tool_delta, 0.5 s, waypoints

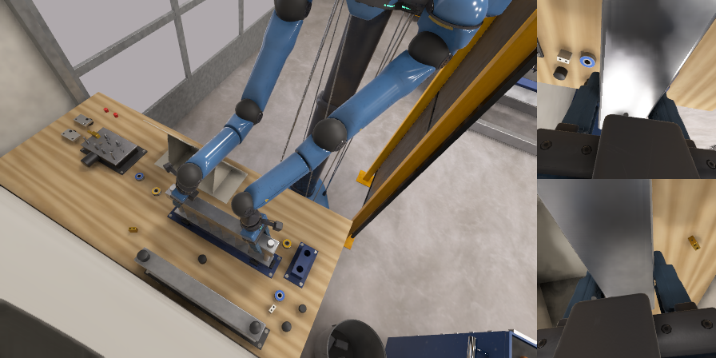R -247 895 472, -30 94 15, -47 -1 -88, 54. L 56 894 308, 30 94 -17, 47 1 88, 54. Base. Camera 1884, 7 84 54, 100 -9 0

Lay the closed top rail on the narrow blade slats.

R501499502501499499516 L501499501499501500516 B500500500
